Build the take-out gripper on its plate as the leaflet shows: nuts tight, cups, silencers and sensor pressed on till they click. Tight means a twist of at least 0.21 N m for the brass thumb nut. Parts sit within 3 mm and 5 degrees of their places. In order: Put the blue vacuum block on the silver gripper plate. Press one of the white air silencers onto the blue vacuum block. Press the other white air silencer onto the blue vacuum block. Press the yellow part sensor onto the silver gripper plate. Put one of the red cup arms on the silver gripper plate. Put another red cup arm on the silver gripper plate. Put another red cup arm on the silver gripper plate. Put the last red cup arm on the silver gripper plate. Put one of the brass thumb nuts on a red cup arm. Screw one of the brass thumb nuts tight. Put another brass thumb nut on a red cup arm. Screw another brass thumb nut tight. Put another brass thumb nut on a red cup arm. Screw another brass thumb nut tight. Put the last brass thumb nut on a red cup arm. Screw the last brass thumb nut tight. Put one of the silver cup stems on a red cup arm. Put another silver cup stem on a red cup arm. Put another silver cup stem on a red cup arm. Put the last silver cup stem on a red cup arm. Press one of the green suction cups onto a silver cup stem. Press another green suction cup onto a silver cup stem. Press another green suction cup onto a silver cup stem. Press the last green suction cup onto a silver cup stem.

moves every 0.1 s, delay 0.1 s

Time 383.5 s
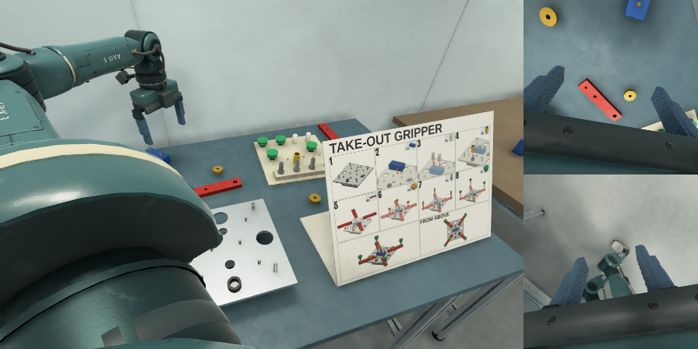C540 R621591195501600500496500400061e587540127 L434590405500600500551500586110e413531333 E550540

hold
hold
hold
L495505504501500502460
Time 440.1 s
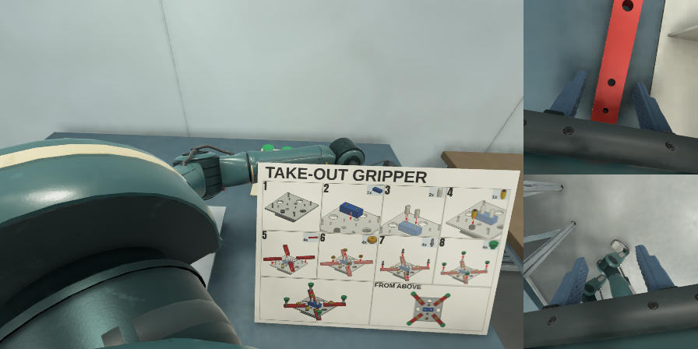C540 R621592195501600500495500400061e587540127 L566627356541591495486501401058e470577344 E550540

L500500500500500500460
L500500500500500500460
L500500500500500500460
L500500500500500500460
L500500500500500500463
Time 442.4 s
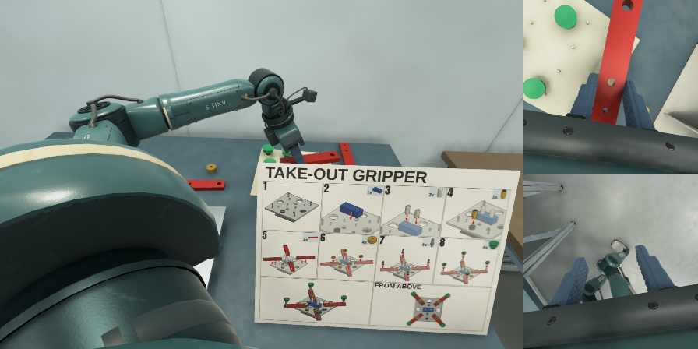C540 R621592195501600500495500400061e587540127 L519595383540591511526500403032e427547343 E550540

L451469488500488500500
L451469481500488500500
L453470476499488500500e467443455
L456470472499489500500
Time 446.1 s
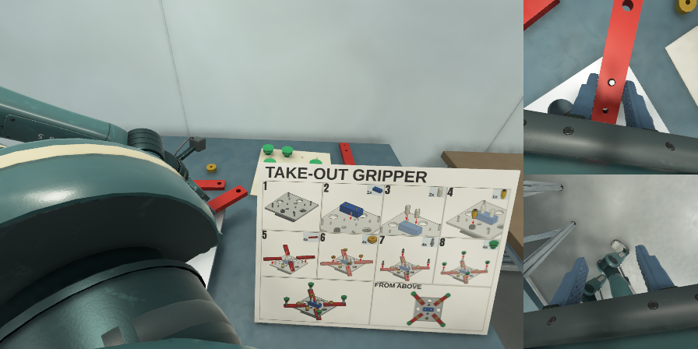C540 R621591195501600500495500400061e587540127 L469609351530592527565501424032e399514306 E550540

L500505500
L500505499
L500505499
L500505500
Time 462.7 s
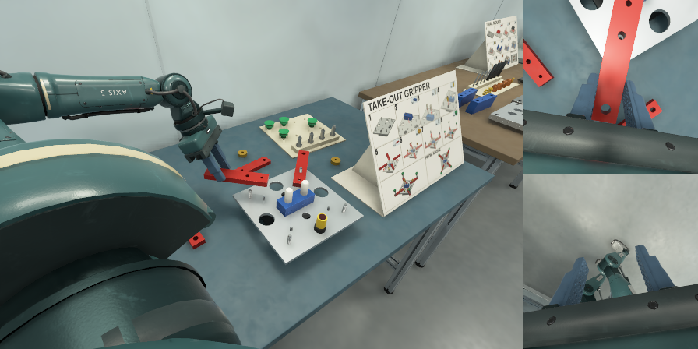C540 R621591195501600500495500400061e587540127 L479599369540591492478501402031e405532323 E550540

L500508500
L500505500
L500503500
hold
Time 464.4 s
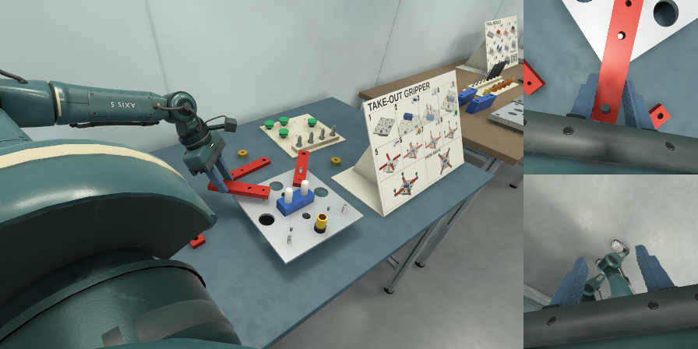C540 R621591195501600500495500400061e587540127 L479608369540591492478501402031e406532324 E550540

L500505500
L500505500
L500504500
L500504500
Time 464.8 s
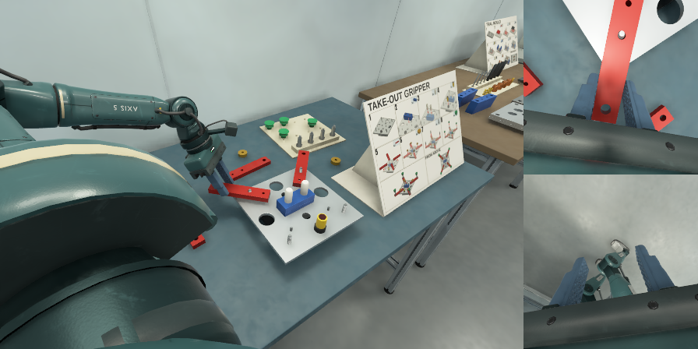C540 R621591195501600500495500400061e587540127 L479610369540591492478501402031e406533325 E550540

L500505500
L500505500
L500505500
L500504500
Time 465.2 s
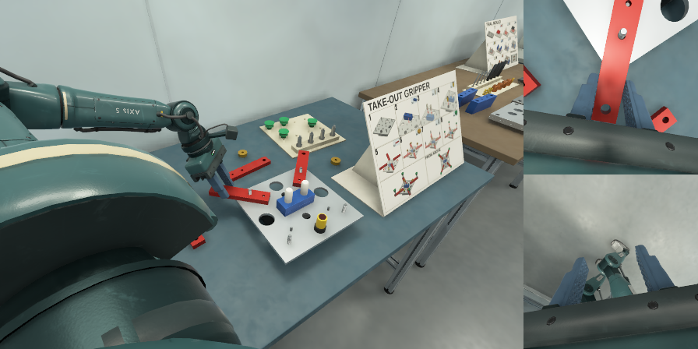C540 R621591195501600500495500400061e587540127 L479613369540591492478501402031e407533326 E550540

L500503500
L500500500500500500500
hold
hold
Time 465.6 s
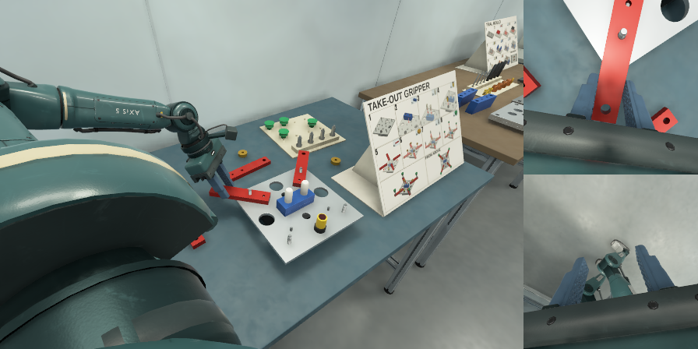C540 R621591195501600500495500400061e587540127 L479613369541591492478501402031e407533326 E550540

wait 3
L500500499499500501517
hold
L500496500
L500491500
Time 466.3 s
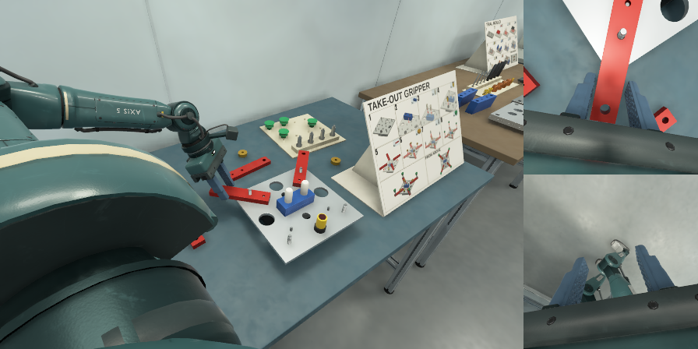C540 R621591195501600500495500400061e587540127 L479612369540591491478500402047e407533326 E550540

L501485500
L499481500
L494485497500504503500
L487491492501510506510
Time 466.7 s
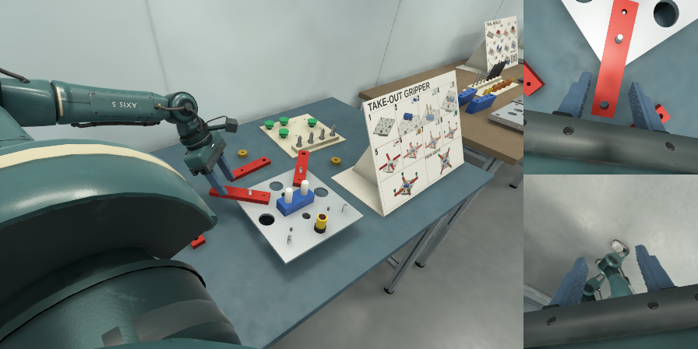C540 R621591195501600500495500400061e587540127 L478606369539592491477500403048e405532324 E550540

L477498487504518510500
L466503482506524513500
L459509478508529515500
L456516478510531516500e489490481
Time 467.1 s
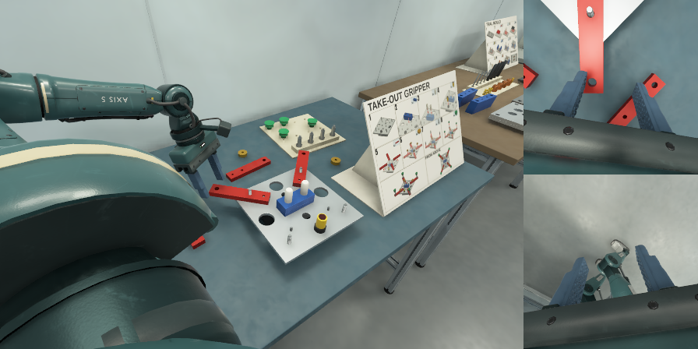C540 R621591195501600500495500400061e587540127 L466606362520597489449501414058e402528319 E550540

L463522482510527513500e493490485
L475524489508519508500e497492492
L486523494504511505500
L495517498502504502500
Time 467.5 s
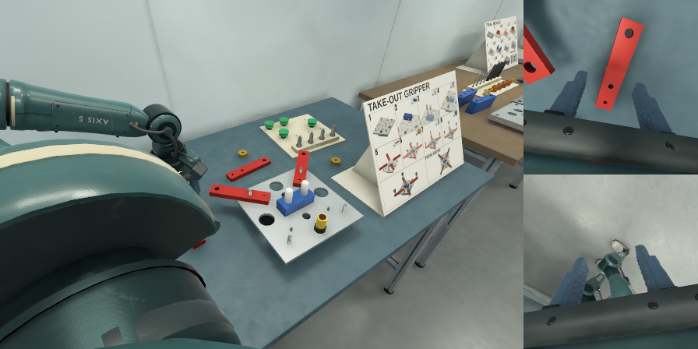C540 R621592195501600500495500400061e587540127 L452616355501600499422500438058e400525315 E550540

L498510499
L500503499500500500500
hold
hold
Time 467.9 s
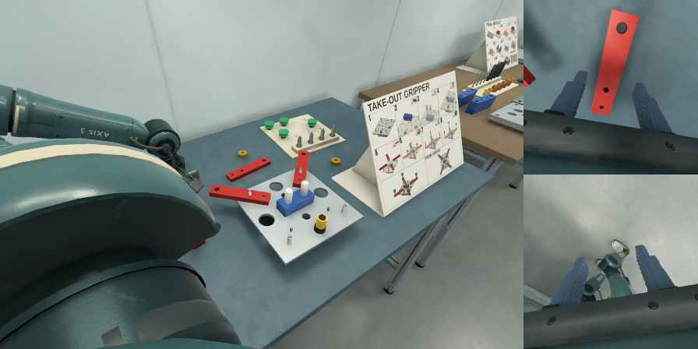C540 R621592195501600500495500400061e587540127 L451619355500600500421500439058e401525316 E550540

L500505500
L499512501
L499517501
L499518501
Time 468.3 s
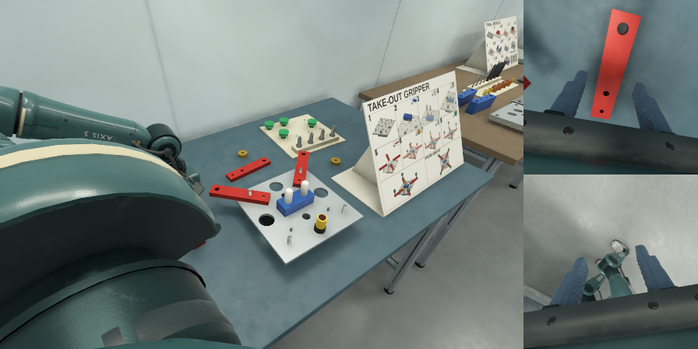C540 R621592195501600500495500400061e587540127 L451624355500600500421500439058e402526318 E550540

L500515500
L500511499
L501506499
hold
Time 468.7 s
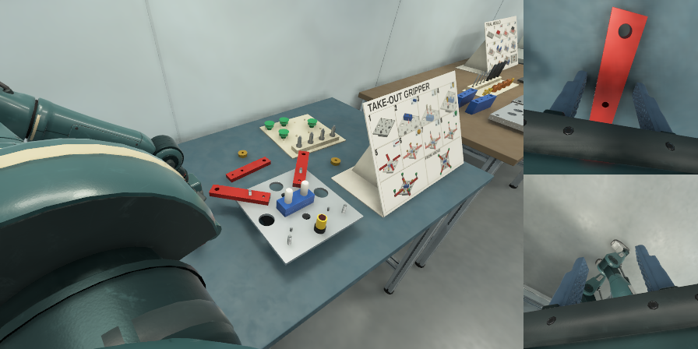C540 R621592195501600500495500400061e587540127 L451629355500600500421500439058e404527321 E550540

hold
L499500500500500500460
L500500500500500500460
L500500500500500500460
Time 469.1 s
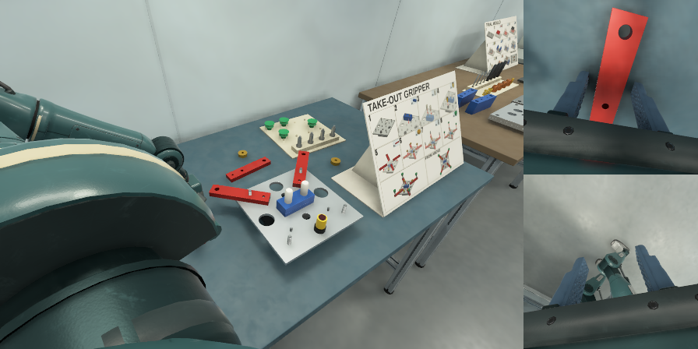C540 R621592195501600500495500400061e587540127 L451629355500600500421500439045e404527321 E550540

L500500500500500500460
L500500500500500500464
hold
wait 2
L500496500
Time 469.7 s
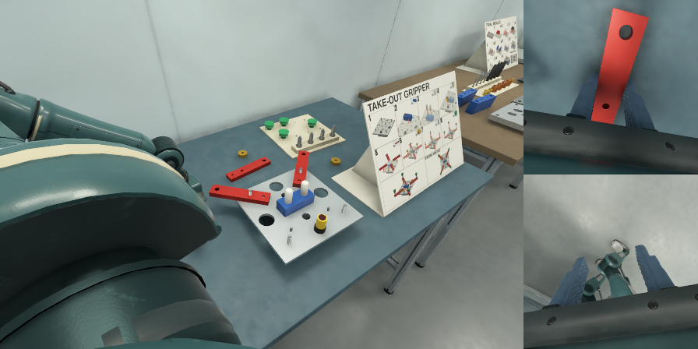C540 R621592195501600500495500400061e587540127 L451629355500600500421500439031e404527321 E550540

L500492500
L501486500
L503480499500501500500
L508471496500503500500e492497487
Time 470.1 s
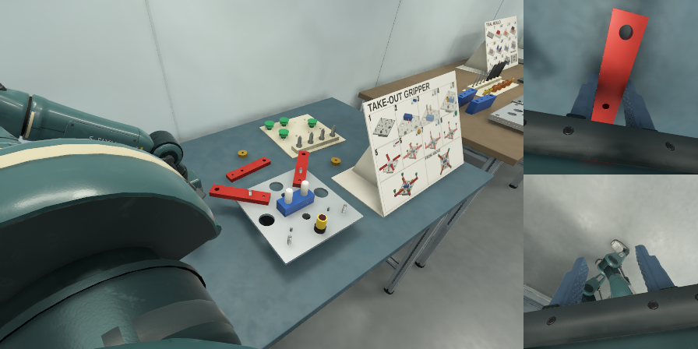C540 R621592195501600500495500400061e587540127 L451623355500600500420500440031e402526318 E550540

L515464493500507499500
L528464487500512500500
L540470482500517500500
L549480480500520500500
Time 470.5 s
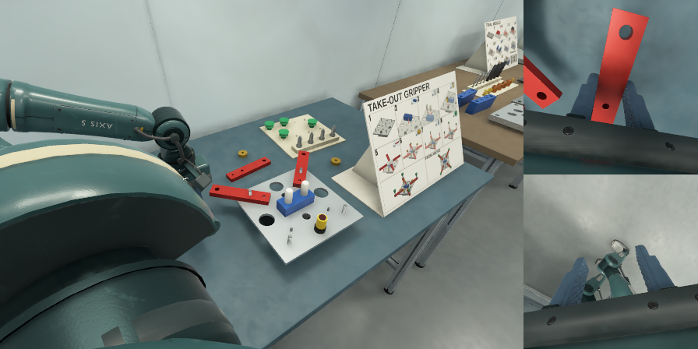C540 R621592195501600500495500400061e587540127 L463608349500600500411500455031e401526317 E550540

L554488478500521500500
L555493478499521500500
L554494478499521500500
L553494478500522499500
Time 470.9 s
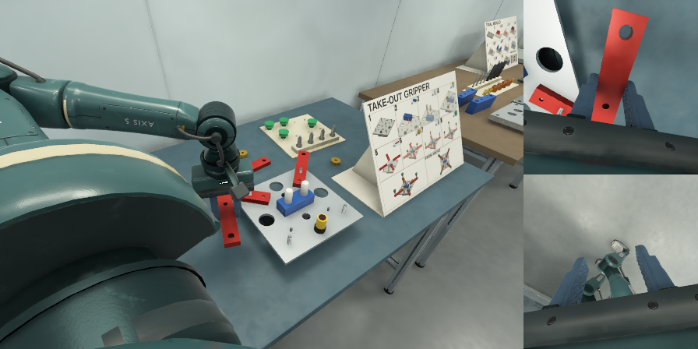C540 R621592195501600500495500400061e587540127 L487604339499600499401499486031e414535334 E550540

L551494478500521499500
L546494480500519500500
L540494484500516500500
L530496488500512500500
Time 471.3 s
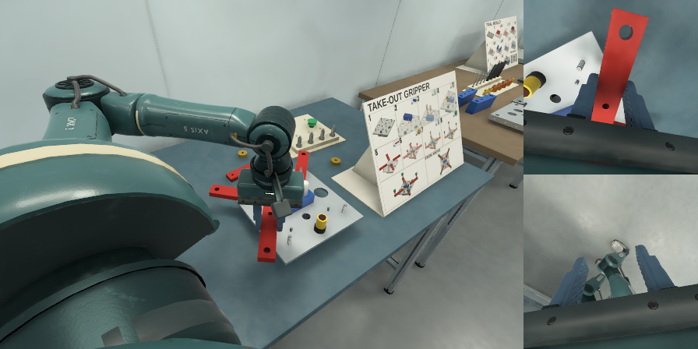C540 R621592195501600500495500400061e587540127 L507602331499600500401500515031e434547347 E550540

L521498492500508499500e524506509
L511503495e513502504
L503507498e503501501
L500507499
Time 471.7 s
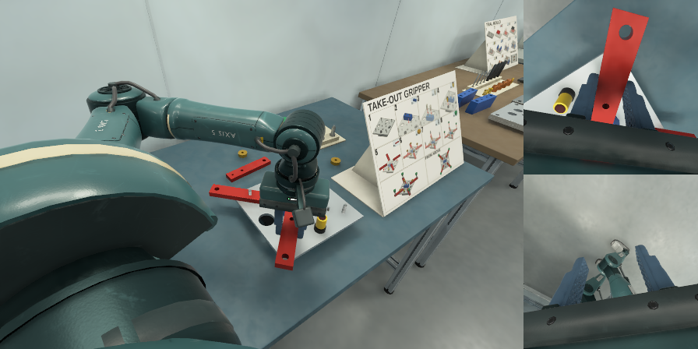C540 R621591195501600500495500400061e587540127 L513603328500600500403500522031e441549349 E550540

L500504500500500500500
L500502500
hold
hold
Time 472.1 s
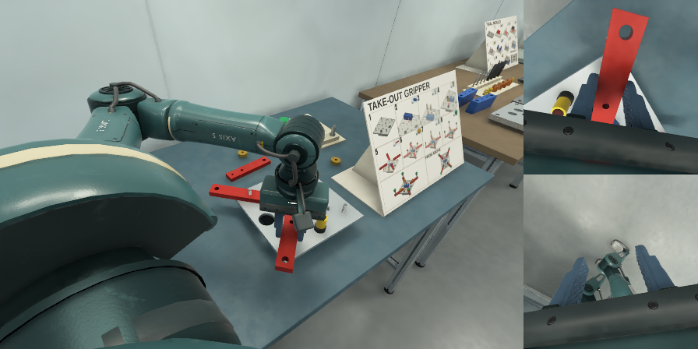C540 R621591195501600500495500400061e587540127 L513604329500600500403500522031e441549349 E550540

hold
L499500497
L499500495
L499500495
L499500495
L499501495
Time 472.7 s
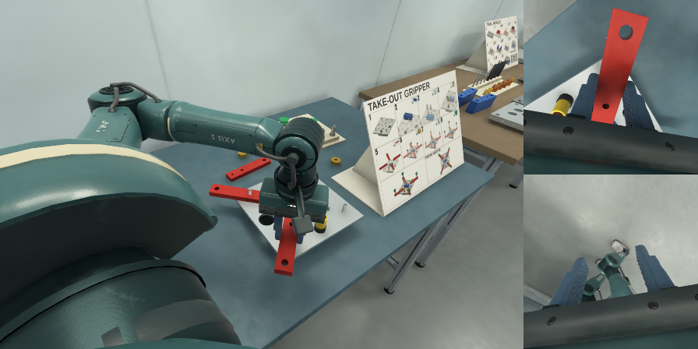C540 R621591195501600500495500400061e587540127 L512604327500600500403500522031e441549349 E550540

L500503496
L500504498
L500505500
L500505500
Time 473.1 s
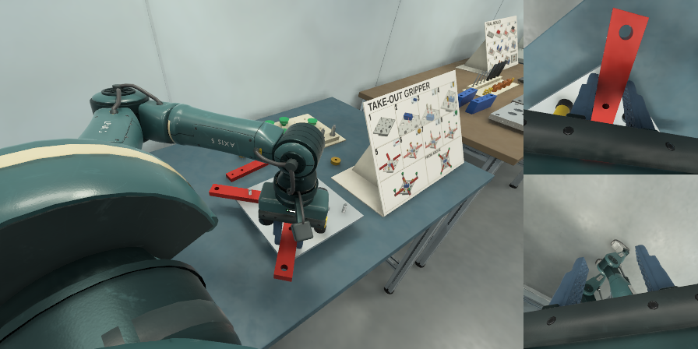C540 R621591195501600500495500400061e587540127 L512606325500600500403500522031e441550349 E550540

L500505500
L500504500
L500505500
L500505500
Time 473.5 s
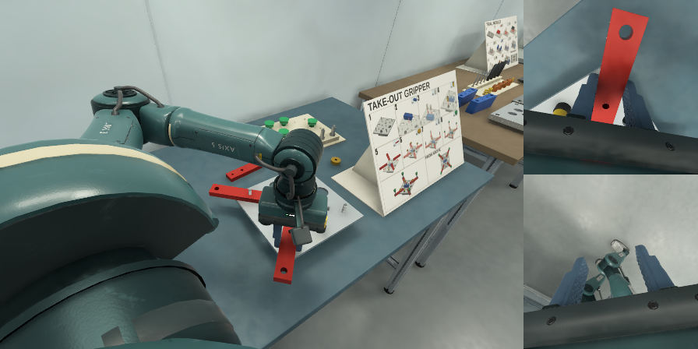C540 R621591195501600500495500400061e587540127 L512608325500600500403500522031e441551349 E550540

L500505500
L500504500
L500504500
L500505500
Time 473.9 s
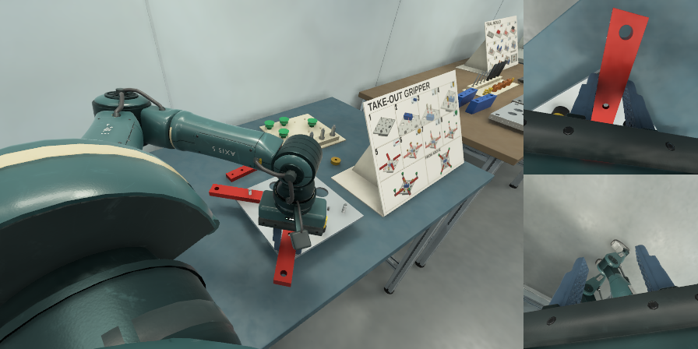C540 R621591195501600500495500400061e587540127 L512610325500600500403500522031e442551349 E550540

L500505499
L500505499
L500505500
L500504500
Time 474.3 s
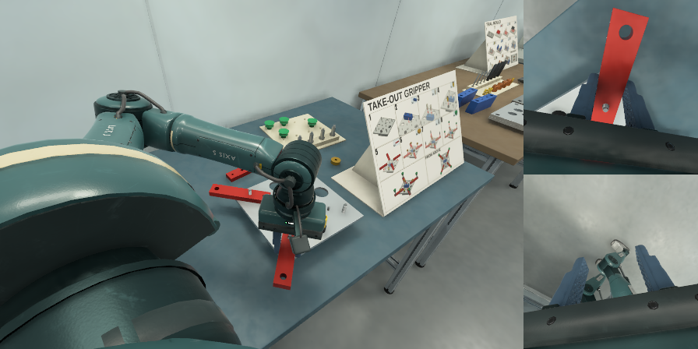C540 R621591195501600500495500400061e587540127 L512613325500600500403500522031e442552349 E550540

L500504500
L500503500
hold
hold
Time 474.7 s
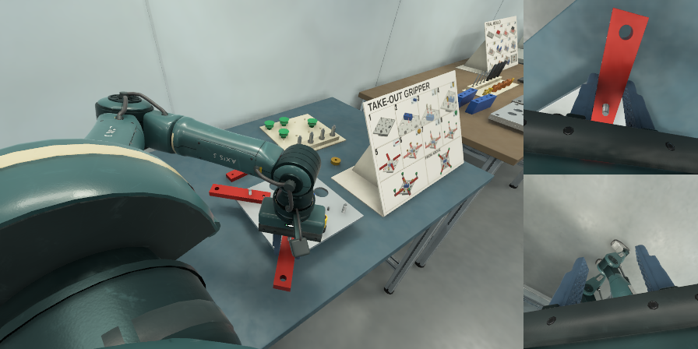C540 R621591195501600500495500400061e587540127 L512614325500600500403500522031e442552349 E550540

L500500500
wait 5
L500500500500500500517
hold
L500496499
L500490499
